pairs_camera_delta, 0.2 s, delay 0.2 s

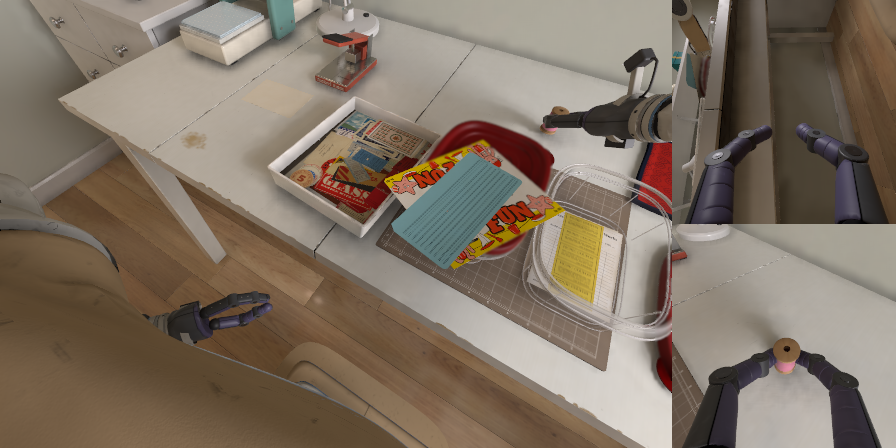R 402 -191 541, -13 -33 94, 99 -14 9, 12, tips 0 -12 145, 0 16 146. L -131 142 531, 94 -22 25, -8 58 81, 26, tips 0 22 146, 0 -21 146. Camera 1143, 0 -55 -83

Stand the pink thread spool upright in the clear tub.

R: position x=-4 y=-17 z=-59 rotation rx=+0.0 ry=-0.4 rz=+0.2 grip=-12 thumb thumb_x=+0 thumb_y=+9 thumb_z=-4 index index_x=+0 index_y=-14 index_z=-6 | L: position x=+0 y=+0 z=+0 grip=+1 index index_x=+0 index_y=+0 index_z=+0
